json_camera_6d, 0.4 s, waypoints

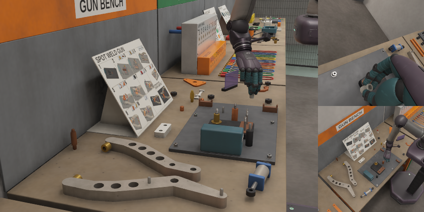R 323 -54 1260, 2 95 31, 20 30 -93, 5, tips 15 35 124, 24 56 125, 6 56 125, -10 43 56, -22 42 51. Base. Camera 487, -1 -95 -32
{"arm": {"position": [0.323, -0.054, 1.260], "rotation": [0.979, -0.082, 0.188, 0.205, 0.302, -0.931], "gripper": 0.005, "thumb": [0.015, 0.035, 0.124], "index": [0.024, 0.056, 0.125], "middle": [0.006, 0.056, 0.125], "ring": [-0.010, 0.043, 0.056], "little": [-0.022, 0.042, 0.051]}, "base": [0.000, 0.000, 0.000]}

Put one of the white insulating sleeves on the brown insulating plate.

{"arm": {"position": [0.294, -0.028, 1.198], "rotation": [0.979, -0.077, 0.190, 0.205, 0.292, -0.934], "gripper": 0.000, "thumb": [0.014, 0.049, 0.119], "index": [0.022, 0.048, 0.122], "middle": [0.005, 0.048, 0.122], "ring": [-0.010, 0.043, 0.055], "little": [-0.022, 0.042, 0.051]}, "base": [0.000, 0.000, 0.000]}
